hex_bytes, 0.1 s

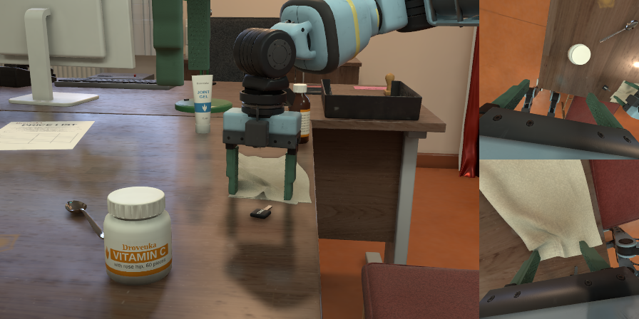R 35 268 811, -1 100 1, 97 1 -26, 77. L -47 46 491, 0 100 0, 11 0 99, 110. Camera 283, 0 26 96, 100 -1 0

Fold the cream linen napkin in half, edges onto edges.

7FE7E87FB80080080044D800800800800800800000
